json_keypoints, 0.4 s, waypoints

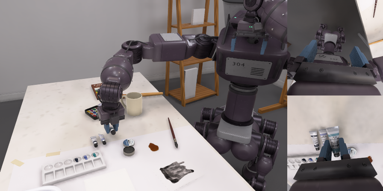R 782 -449 55, -11 -16 -98, -80 60 -1, 24. L 459 -11 346, 0 0 -100, 0 -100 0, 94. Camera 1401 4 562, -81 -40 -43, -44 90 -1
{"right": {"points": [795.6, -430.4, 172.4, 800.1, -462.7, 54.9, 764.8, -436.0, 54.5]}, "left": {"points": [458.6, -10.8, 465.9, 458.7, -67.8, 345.9, 458.7, 46.2, 345.9]}}

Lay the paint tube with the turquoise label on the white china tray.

{"right": {"points": [818.9, -423.8, 189.2, 832.3, -451.1, 71.8, 799.5, -439.4, 70.5]}, "left": {"points": [459.0, -10.7, 465.3, 459.0, -67.7, 345.3, 459.0, 46.3, 345.3]}}
